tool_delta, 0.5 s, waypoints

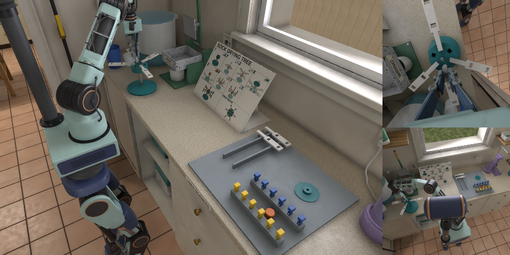R -305 596 1368, 0 100 0, -87 0 -49, 13. Base. Camera 793, 0 63 78, 100 0 0

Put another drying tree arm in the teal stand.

R500500504500500500487 B500500500
